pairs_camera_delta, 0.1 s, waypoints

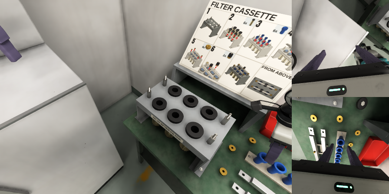R 449 199 470, 22 79 57, 72 -53 45, 56. L -371 -99 302, 0 65 76, 100 4 -4, 128. Base. Head 3 49. Camera 592, 0 -65 -76

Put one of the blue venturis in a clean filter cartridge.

R: position x=+0 y=+20 z=+23 rotation rx=+0.4 ry=-0.8 rz=-0.5 | L: position x=+0 y=+1 z=-1 | base forward=+0 left=+0 turn_left=+0.0 | head pan=+0.2 tilt=+0.1
